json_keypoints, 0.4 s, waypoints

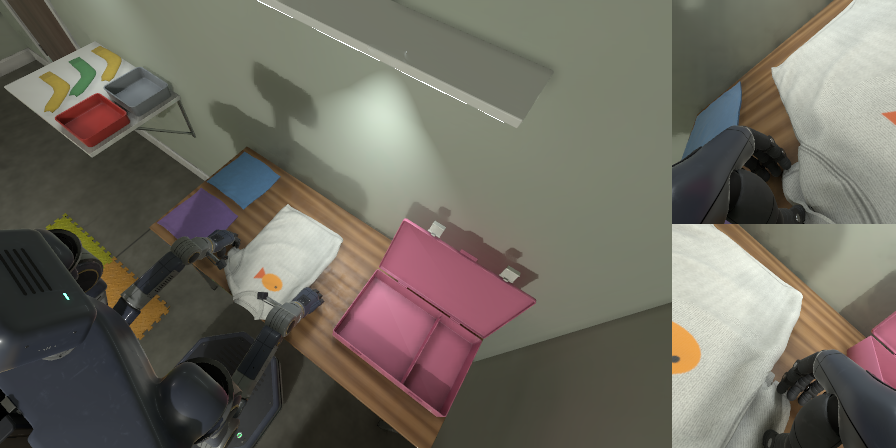R 418 -158 16, 2 0 -100, 100 0 2, 41, tips 15 18 124, 21 74 125, 4 74 125, -12 75 122, -28 77 109. L 410 189 17, 3 0 -100, -100 -8 -3, 41, tips 15 -18 125, 21 -74 125, 4 -75 125, -12 -75 121, -28 -77 109. Base. Camera 184 -383 1161, 43 25 -87, 59 -81 6
{"right": {"points": [414.8, -158.0, 136.4, 387.2, -157.6, 15.7, 448.4, -157.7, 17.2], "thumb": [14.8, 18.0, 124.4], "index": [21.2, 74.1, 125.3], "middle": [4.2, 74.3, 125.3], "ring": [-12.2, 75.1, 121.6], "little": [-27.7, 77.1, 108.9]}, "left": {"points": [406.1, 188.9, 136.4, 379.3, 186.8, 15.6, 440.1, 191.8, 17.4], "thumb": [15.0, -18.4, 124.6], "index": [21.1, -74.4, 125.3], "middle": [3.8, -74.5, 125.3], "ring": [-12.1, -75.1, 121.3], "little": [-27.6, -77.1, 109.3]}, "base": [0.0, 0.0, 0.000]}

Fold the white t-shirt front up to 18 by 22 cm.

{"right": {"points": [414.6, -158.3, 133.1, 391.8, -157.9, 12.5, 443.1, -158.0, 13.7], "thumb": [14.9, 23.1, 124.4], "index": [21.2, 69.1, 125.3], "middle": [4.2, 69.3, 125.3], "ring": [-12.1, 70.1, 121.6], "little": [-27.7, 71.1, 108.9]}, "left": {"points": [406.1, 188.9, 133.3, 384.5, 187.4, 12.6, 434.6, 191.5, 14.1], "thumb": [15.0, -24.5, 124.6], "index": [21.1, -69.4, 125.3], "middle": [3.8, -69.5, 125.3], "ring": [-12.1, -71.1, 121.3], "little": [-27.6, -73.1, 109.3]}, "base": [-0.1, 0.0, 0.000]}
